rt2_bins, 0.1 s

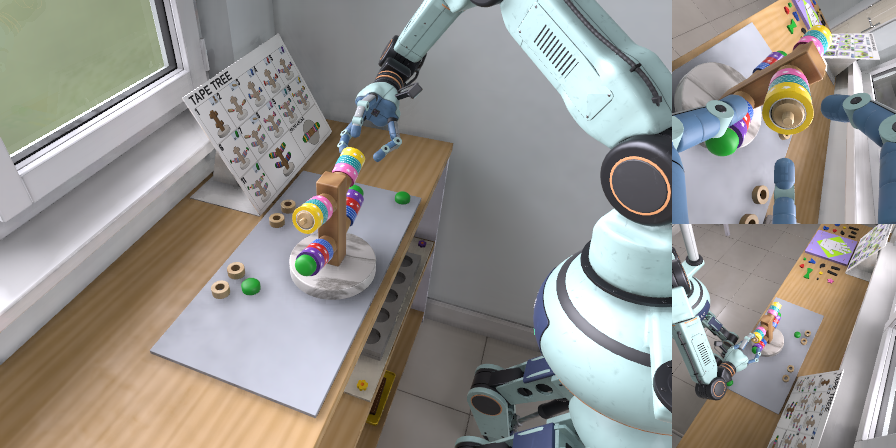R 439 -114 218, 0 94 -34, 90 15 42, 62, tips 0 -39 146, 34 20 147, -34 20 146. Base. Camera 147 674 708, 31 -71 -63, -92 -40 -1

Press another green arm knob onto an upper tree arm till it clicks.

0 126 118 125 113 128 128 143 128 128 128 128 128 128 128 128 128 128 128 128
